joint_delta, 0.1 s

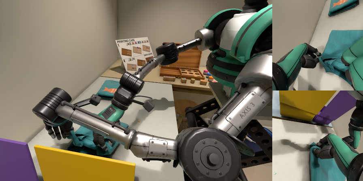R joints 74 -14 -88 63 48 -54 31, 452 284 54, 0 0 -100, 61 79 0, 0, tips 19 47 122, 20 60 126, 5 54 124, -13 50 122, -28 52 109. L joints 45 37 -23 73 67 -71 -41, 604 285 56, 0 0 -100, -70 71 0, 0, tips 15 -52 119, 28 -53 125, 4 -51 123, -12 -49 122, -27 -51 109. Torso joints 235. Base. Camera 307 592 438, 17 -87 -47, -98 -22 5

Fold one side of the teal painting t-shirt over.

R500506500509499498503500t502527485i500476490m500493497r500500500l500500500 L500498498504497500505500t505480487i492515493m500505497r500500500l500500500
